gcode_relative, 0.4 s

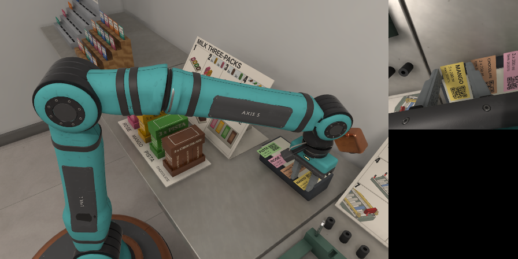R 607 -297 86, 0 0 -100, -3 100 0, 41. Base. Camera 80 -555 694, 42 64 -64, 84 -54 0

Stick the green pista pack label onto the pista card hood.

G91 G1 X0.2 Y-1.0 Z-3.0
